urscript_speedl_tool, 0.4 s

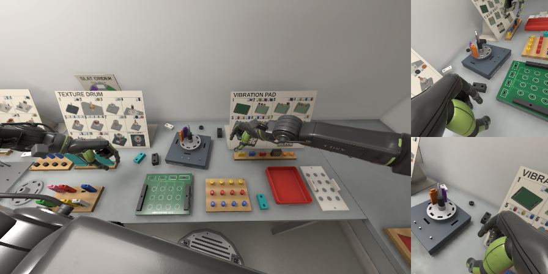R 121 450 363, -41 91 -7, -18 0 98, 28, tips 15 17 124, 15 77 125, 6 43 74, -10 40 66, -21 39 59. L -359 461 271, 28 93 -24, -65 0 -76, 14, tips 15 -26 124, 15 -67 126, 6 -43 74, -10 -40 66, -22 -39 59. Base. Camera 614, 0 75 66, 100 0 0

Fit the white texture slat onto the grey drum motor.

speedl(in_tool([0.000, 0.000, 0.000, 0.00, 0.00, 0.00]), a=5) # right
rq_move(181) # right
set_thumb([0.000, 0.000, 0.000]) # right
set_index([0.000, 0.000, 0.000]) # right
set_middle([0.000, 0.000, 0.000]) # right
set_ring([0.000, 0.000, 0.000]) # right
set_little([0.000, 0.000, 0.000]) # right
speedl(in_tool([-0.006, 0.045, 0.007, -0.26, 0.00, 0.64]), a=5) # left
rq_move(219) # left
set_thumb([0.000, 0.000, 0.000]) # left
set_index([0.000, 0.000, 0.000]) # left
set_middle([0.000, 0.000, 0.000]) # left
set_ring([0.000, 0.000, 0.000]) # left
set_little([0.000, 0.000, 0.000]) # left
set_base([0.000, 0.000, 0.000])
